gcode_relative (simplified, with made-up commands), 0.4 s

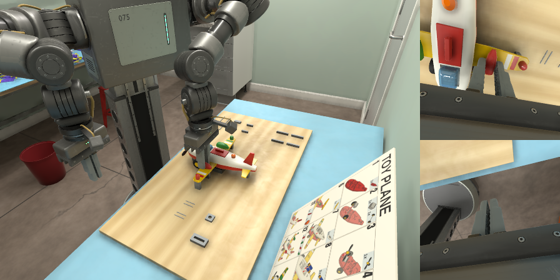R 403 -326 931, 0 0 -100, 39 -92 0, 3. L 482 -47 869, 0 0 -100, 38 -93 0, 16. Camera 986 -390 1364, -67 49 -56, 62 79 -4

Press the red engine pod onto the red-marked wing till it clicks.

T1 G91 G1 X0.0 Y0.0 Z0.0 A0.0 B0.0 C0.0 S6.7
T2 G91 G1 X-0.1 Y0.1 Z-4.4 A0.0 B0.0 C0.0 S9.1
